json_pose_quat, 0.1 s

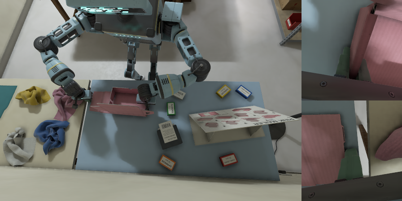R 555 -228 12, -1 1 -100, 25 -97 -1, 0. L 517 172 23, 1 0 -100, 10 -100 0, 9. Base. Camera 810 310 980, -32 -12 -94, -19 98 -6
{"right": {"position": [0.555, -0.228, 0.012], "rotation": [0.006, -0.992, -0.128, 0.004], "gripper": 0.000}, "left": {"position": [0.517, 0.172, 0.023], "rotation": [0.002, 0.999, 0.049, 0.006], "gripper": 0.009}, "base": [0.000, 0.000, 0.000]}

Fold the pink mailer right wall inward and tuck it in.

{"right": {"position": [0.555, -0.225, 0.011], "rotation": [0.025, -0.990, -0.137, -0.033]}, "left": {"position": [0.515, 0.177, 0.007], "rotation": [-0.003, 0.999, 0.051, -0.002], "gripper": 0.007}}
